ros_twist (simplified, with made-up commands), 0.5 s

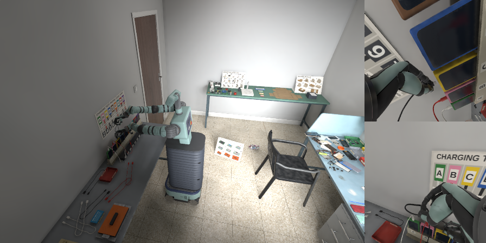R 593 261 1181, 6 71 -71, 100 0 8, 0, tips 15 32 91, 16 43 92, 6 37 54. L 688 177 961, 9 94 -32, -99 5 -13, 2, tips 12 -31 105, 17 -45 106, 4 -47 105. Base. Camera -317 1488 2147, 18 -81 -55, -98 -21 -1

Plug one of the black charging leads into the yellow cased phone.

right_twist: {linear: {x: 0.000, y: 0.000, z: 0.000}, angular: {x: 0.00, y: 0.00, z: 0.00}}
right_gripper: {position: 0.000}
right_thumb: {thumb_x: 0.000, thumb_y: 0.000, thumb_z: 0.000}
right_index: {index_x: 0.000, index_y: 0.000, index_z: 0.000}
right_middle: {middle_x: 0.000, middle_y: 0.000, middle_z: 0.000}
left_twist: {linear: {x: 0.001, y: 0.003, z: 0.000}, angular: {x: 0.00, y: 0.00, z: 0.00}}
left_gripper: {position: 0.000}
left_thumb: {thumb_x: 0.001, thumb_y: -0.003, thumb_z: -0.001}
left_index: {index_x: 0.000, index_y: 0.000, index_z: 0.000}
left_middle: {middle_x: 0.000, middle_y: -0.001, middle_z: 0.002}
cmd_vel: {linear: {x: 0.000, y: 0.000}, angular: {z: 0.000}}
